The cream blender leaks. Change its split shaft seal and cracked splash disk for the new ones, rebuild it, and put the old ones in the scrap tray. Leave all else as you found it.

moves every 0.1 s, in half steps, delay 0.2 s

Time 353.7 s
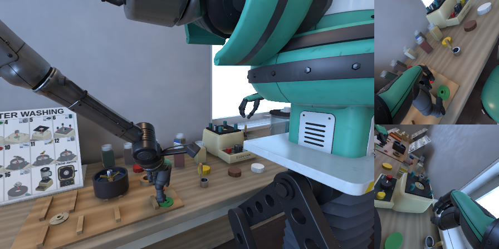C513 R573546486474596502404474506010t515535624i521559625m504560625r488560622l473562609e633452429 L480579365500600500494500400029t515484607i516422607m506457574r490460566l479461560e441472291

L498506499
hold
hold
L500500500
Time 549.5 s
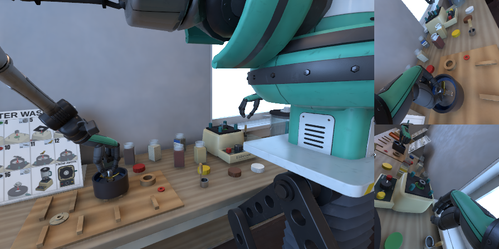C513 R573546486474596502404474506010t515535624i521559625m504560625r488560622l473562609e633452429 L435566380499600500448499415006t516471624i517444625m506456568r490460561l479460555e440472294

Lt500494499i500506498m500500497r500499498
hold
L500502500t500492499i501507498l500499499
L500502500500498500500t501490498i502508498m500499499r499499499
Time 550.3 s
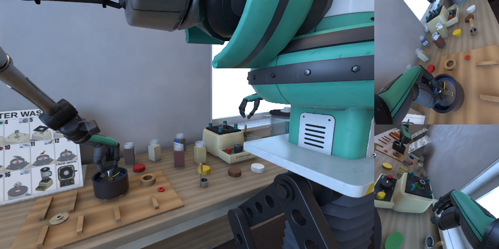C513 R573546486474596502404474506010t515535624i521559625m504560625r488560622l473562609e633452429 L434566380499600500452499412005t515470624i517445625m507455564r490458557l478459552e440471294

L501502498500458500500
L501502498500458500500t504486496i502512495
L501502498500458500500
L501500498500458500500
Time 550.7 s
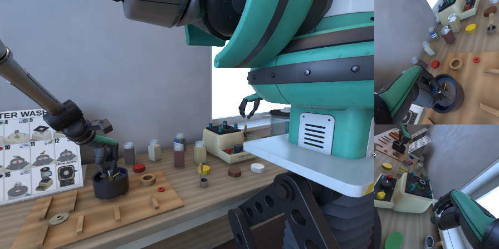C513 R573546486474596502404474506010t515535624i521559625m504560625r488560622l473562609e633452429 L435566379499600499477499403004t514469624i517445625m507455563r490457556l478458551e441467292

L501500498500456500500
L503502499500456500500
L502502501502456501500
L500500500502456501500
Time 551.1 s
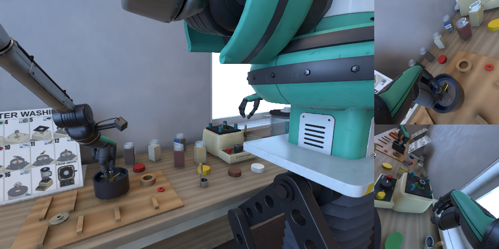C513 R573546486474596502404474506010t515535624i521559625m504560625r488560622l473562609e633452429 L435566379500600499507499400004t514469624i516445625m507455563r490457556l478458551e441463292

L499500502502456501500
L499500502500458500500
L499502502500458500500
L499502502500456500500
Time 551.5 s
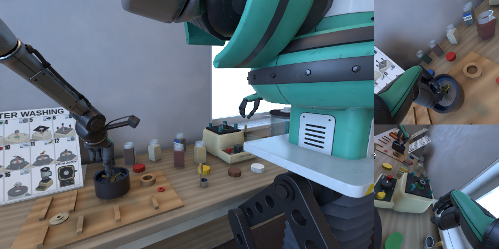C513 R573546486474596502404474506010t515535624i521559625m504560625r488560622l473562609e633452429 L435566379500600500536500407004t515469624i516446625m507455563r490457556l478458551e442465290

L500500500502456501500
L500500500499456502500
L500502500499458502500
L502502501500458500500
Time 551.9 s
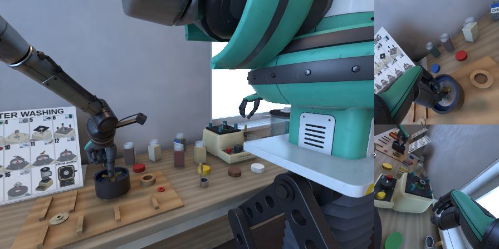C513 R573546486474596502404474506010t515535624i521559625m504560625r488560622l473562609e633452429 L435566379500600500565500424004t515469624i516446625m507455563r490457556l478458551e441468291

L500502500500458500500t504486496i502510496
L500502500500456500500
L500502500500456500500
L502502501500458500500
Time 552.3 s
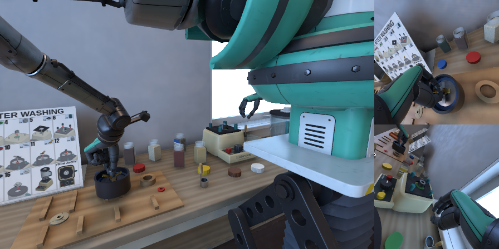C513 R573546486474596502404474506010t515535624i521559625m504560625r488560622l473562609e633452429 L435566379500600500582500443004t515469624i517446625m507455563r490457556l478458551e440472294

L501502503500458500500
L499502502498458499500
L500502500498458499500
L498500499497464501500t504488496i501509497
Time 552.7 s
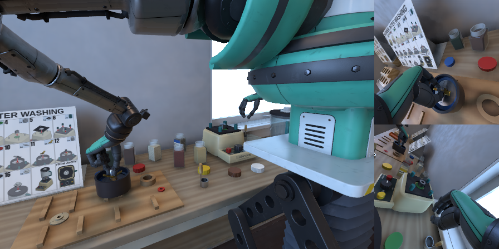C513 R573546486474596502404474506010t515535624i521559625m504560625r488560622l473562609e633452429 L435566380500600501595500470004t516469624i517445625m507455563r490457556l478458551e439478298

L500502500499474502500t503486496i501510496
L500502500500484500500
L500502500500492500500t502489497i501510497
Lt503487496i502511496
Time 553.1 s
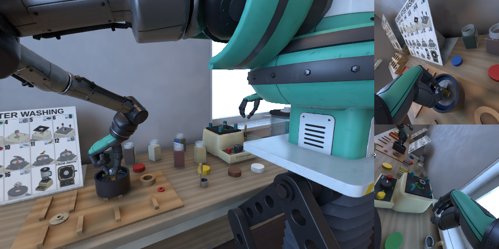C513 R573546486474596502404474506010t515535624i521559625m504560625r488560622l473562609e633452429 L435566380499600500599501489003t516468624i516445625m507455563r490457556l478458551e439483301

Lt503489497i502510497
Lt503487496i502511496
hold
Lt502487496
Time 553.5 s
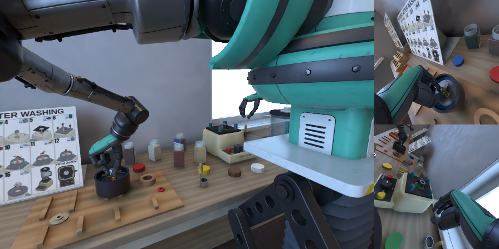C513 R573546486474596502404474506010t515535624i521559625m504560625r488560622l473562609e633452429 L435566380499600500600501490003t517468624i517445625m507455563r490457556l478458551e439483302

L500500500t502489497i502510497
Lt501495499i501504499
Lt500501500i499500500
Lt500501500i499499500
Lt500501500i499498500
Lt500502500i500498500
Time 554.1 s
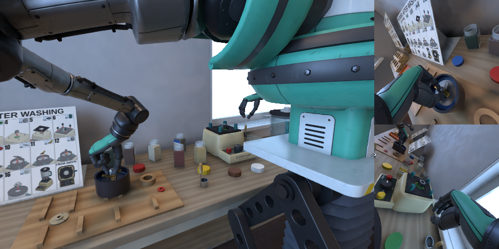C513 R573546486474596502404474506010t515535624i521559625m504560625r488560622l473562609e633452429 L435566380499600500600501490006t516470624i516444626m507455563r490457556l478458551e439483302

Lt501504500i500494500m500500501
Lt499506500i499488500m500499504r500503503l500501501
Lt499503500i499487499m500501507r500502506l501502505
Lt499500500i499487500m500501504r500501505l501501504
Lt499498500i499491500m500502505r500500503
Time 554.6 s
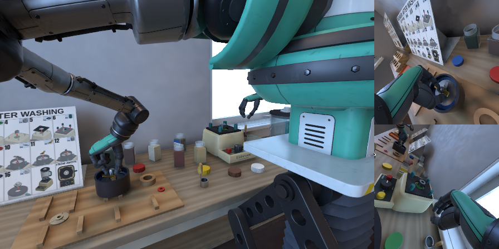C513 R573546486474596502404474506010t515535624i521559625m504560625r488560622l473562609e633452429 L435566380499600500600501490014t516475624i516438625m507455566r490459557l478459552e439483302

L498502499500506500500i499493501m500501504r500500502l500500502
L498502499500514500500i499495501m500500505r500500502
L500504500498526499500i499497501m500500502r500500502l500500502
L500504500498540499500i499498501m499500501r500500502l500500502
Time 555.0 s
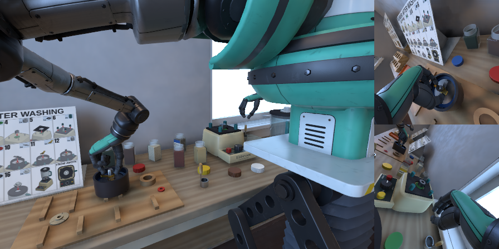C513 R573546486474596502404474506010t515535624i521559625m504560625r488560622l473562609e633452429 L435566380499600500599501488015t515474624i515430624m507457572r490460562l478460556e439482301

L500502500500550500500r500500502
L499500502501554498500i500502501m500500501r500500502l500500501
L499498502501556498500i501505500l501501501
L500498500500556500500l501501501
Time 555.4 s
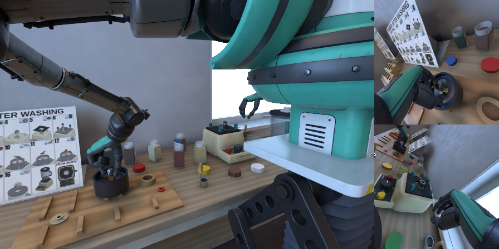C513 R573546486474596502404474506010t515535624i521559625m504560625r488560622l473562609e633452429 L435567380499600499590500456016t515474624i514428626m506457574r490460565l478460558e440476296

L501496498500556500500
L501496498501554498500
L500498500501554498500
L500500500500554500500
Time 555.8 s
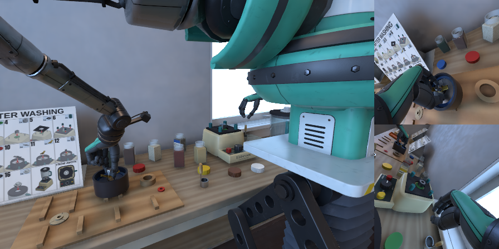C513 R573546486474596502404474506010t515535624i521559625m504560625r488560622l473562609e633452429 L435566380499600499570500428014t515474624i515432625m507457574r490460566l479461559e441469292

L500498500500556500500
L499498497498554499500
L500498500501550498500
L500498500501546498500
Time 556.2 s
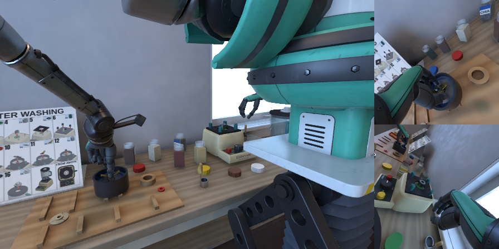C513 R573546486474596502404474506010t515535624i521559625m504560625r488560622l473562609e633452429 L435566379499600499534499406014t515474624i515432625m507457574r490460566l479461559e442464291

L499498502500542500500
L499498502500536500500
L499498502500532500500e497498508
L497498501500530500500
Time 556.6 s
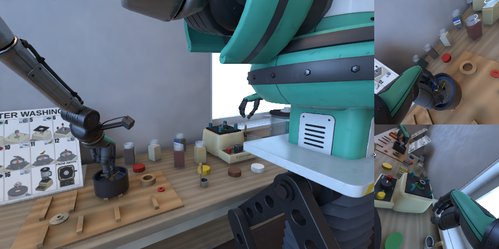C513 R573546486474596502404474506010t515535624i521559625m504560625r488560622l473562609e633452429 L435566379499600499508499400014t515474624i515432625m507457574r490460566l479461559e441461294

L502498501500536500500
L503500499500546500500
L504500501501552498500
L503500502501554498500
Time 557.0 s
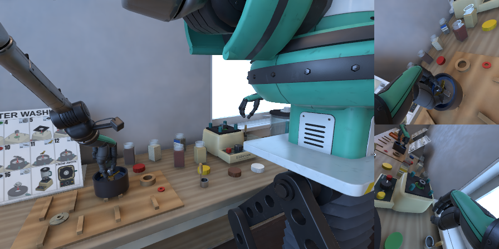C513 R573546486474596502404474506010t515535624i521559625m504560625r488560622l473562609e633452429 L435566379499600499480499402014t515474624i515432625m507457574r490460566l479461559e441465293

L502498501500546500500
L500498500500532500500
L500498500498518499500
hold
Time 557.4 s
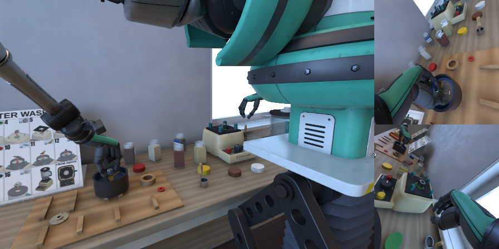C513 R573546486474596502404474506010t515535624i521559625m504560625r488560622l473562609e633452429 L435566380499600500452500412014t515474624i515432625m507457574r490460566l479461559e440470294

L500500500500502500500
hold
hold
L499498502
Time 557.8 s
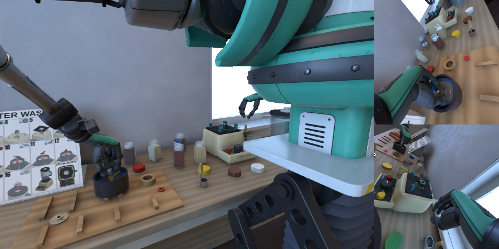C513 R573546486474596502404474506010t515535624i521559625m504560625r488560622l473562609e633452429 L435566380500600500448500415014t515474624i515432625m507457574r490460566l479461559e440471295

L498498503
L497500505
hold
L496500502
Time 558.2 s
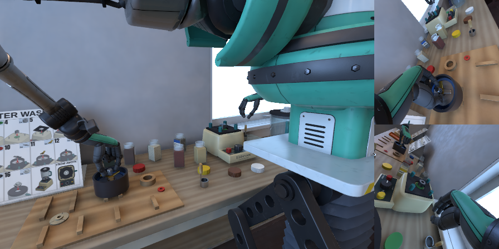C513 R573546486474596502404474506010t515535624i521559625m504560625r488560622l473562609e633452429 L434566380500600500448500415014t515474624i515432625m507457574r490460566l479461559e440472295

hold
hold
hold
Lt500496500i500504500
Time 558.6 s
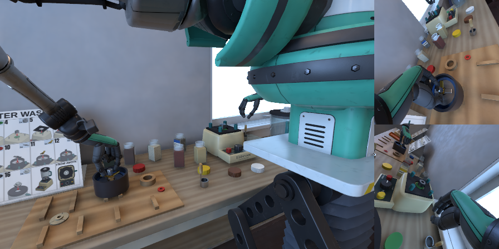C513 R573546486474596502404474506010t515535624i521559625m504560625r488560622l473562609e633452429 L434566380500600500448500415014t515474624i515432625m507457574r490460566l479461559e440472295

hold
Lt500501500i500505500
Li500505500
L499498502500498500500i500505500
L499500502500494500500i501505500
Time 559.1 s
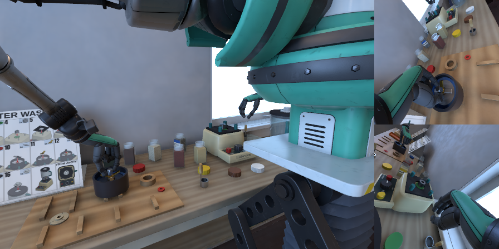C513 R573546486474596502404474506010t515535624i521559625m504560625r488560622l473562609e633452429 L434566380500600500448500415011t515473624i515438625m507457574r490460566l479461559e440472295

L500500500500488500500i501505500
L501500498500480500500t500498500i500502500
L501500498500472500500t500494499i500505498m500500499r500500499l500500499
L501500498500470500500t500489497i501509496m500500497r500500497l500500498
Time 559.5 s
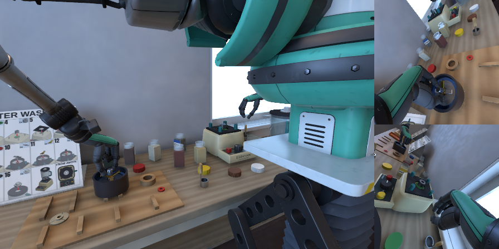C513 R573546486474596502404474506010t515535624i521559625m504560625r488560622l473562609e633452429 L434566381500600500455499411009t515474624i516442626m507457574r490460566l479461559e440471294

L501500498500470500500t501487496i502512495l501500497
L500498500500468500500m500500497r500500497
L500498500500468500500t502488497i502511496m500500497r500500497l501499497
L500500500502470501500m500500497r500500497
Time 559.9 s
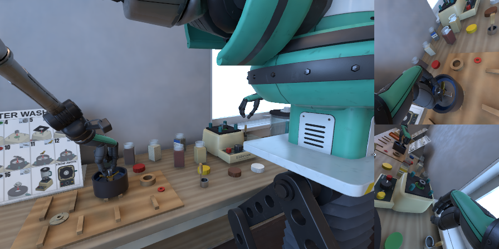C513 R573546486474596502404474506010t515535624i521559625m504560625r488560622l473562609e633452429 L434566381500600499475499403004t515470623i516444624m507457571r490460563l479461557e441467293

L501500498502470501500m500500497r500500497l500500498
L501500498500468500500m500500497r500499497l500500498
L501502498498468499500
L500502500500468500500m500500497r500499498l500499498
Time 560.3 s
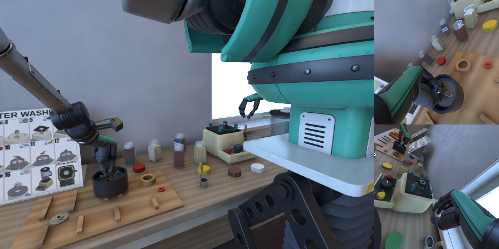C513 R573546486474596502404474506010t515535624i521559625m504560625r488560622l473562609e633452429 L434566380499600500497500400004t514470623i516444624m507456567r490460559l479461553e441463293

L500502500500468500500
L500502500500468500500
L501502498500468500500t504488497m500499498r500499499l500499499
L500502500500468500500
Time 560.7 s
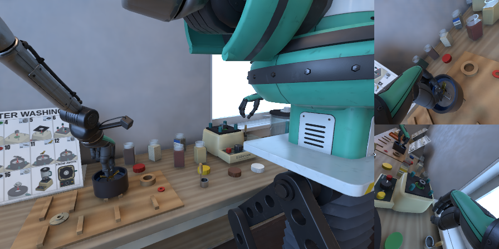C513 R573546486474596502404474506010t515535624i521559625m504560625r488560622l473562609e633452429 L434566380500600500518500402004t514470623i516444624m507456565r490459557l479460552e441463292

L500502500500468500500
L500502500500468500500r499499499l500499500
L501502498499468502500
L501502498499468502500
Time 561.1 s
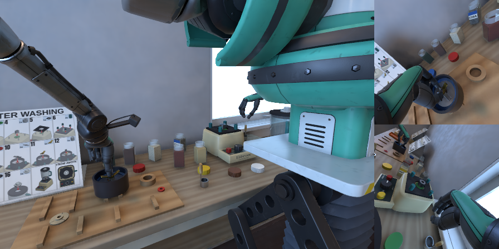C513 R573546486474596502404474506010t515535624i521559625m504560625r488560622l473562609e633452429 L434566381500600500539500408005t515470624i516444624m507455563r490458556l478458551e441465291

L500502500500468500500
L500502500500468500500
L501502498500468500500
L501502498500468500500
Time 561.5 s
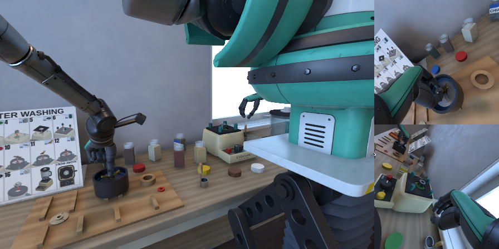C513 R573546486474596502404474506010t515535624i521559625m504560625r488560622l473562609e633452429 L434566380499600500561500420005t515470624i516444624m507455563r490457556l478458551e441467292

L500502500500468500500
L500502500498470499500
L500502500498470499500
L500502500500468500500
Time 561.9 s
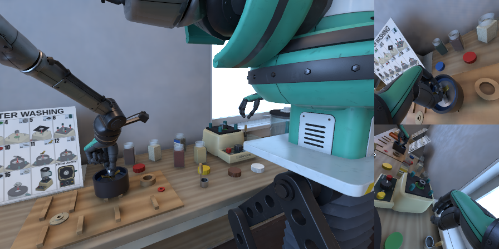C513 R573546486474596502404474506010t515535624i521559625m504560625r488560622l473562609e633452429 L434566381500600500575501433005t516470624i516444624m507455563r490457556l478458551e440470293

L500502500500468500500
L500502500500468500500
L500502500497468501500
L500502500497468501500
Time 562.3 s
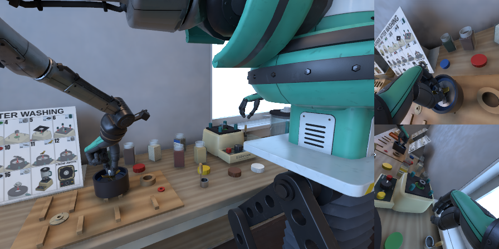C513 R573546486474596502404474506010t515535624i521559625m504560625r488560622l473562609e633452429 L434566381500600501587501451005t515470624i516444624m507455563r490457556l478458551e440475296

L500502500500470500500
L500502500500470500500
L500502500500470500500
L500502500498470499500
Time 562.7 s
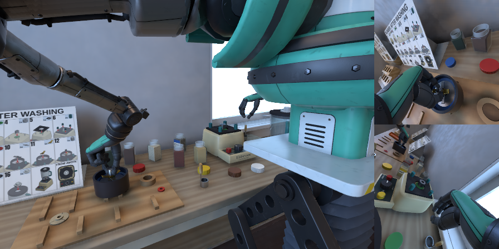C513 R573546486474596502404474506010t515535624i521559625m504560625r488560622l473562609e633452429 L434566381499600500596501474005t515470624i516444624m507455563r490457556l478458551e439479298

L500502500498474499500
L500502500500482500500
L500502500500490500500
hold
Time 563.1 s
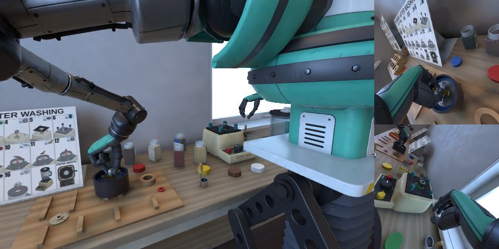C513 R573546486474596502404474506010t515535624i521559625m504560625r488560622l473562609e633452429 L434566381499600500599501488005t515470624i516444624m507455563r490457556l478458551e439483301

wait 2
L500500500500500500500t501494498i500505498
Lt500499500i500500501
Lt500501500i500499500
Lt500501500i500499500
Lt500502500i500498499
Lt501503500i500497500
